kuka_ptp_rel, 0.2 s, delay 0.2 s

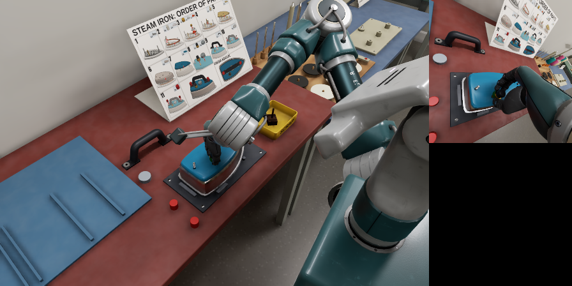R joints 124 41 -110 136 -97 101 -47, 407 -131 107, 0 0 -100, 71 -71 0, 16, tips 15 30 124, 24 60 125, 6 61 125, -10 43 56, -22 42 51. Torso joints 553. Base. Camera 113 308 707, 38 -57 -72, -83 -56 0

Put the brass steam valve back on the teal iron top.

PTP_REL {A1 -0.16, A2 -0.01, A3 -0.11, A4 0.02, A5 -0.21, A6 -0.06, A7 0.08}
GRIP(0.4)
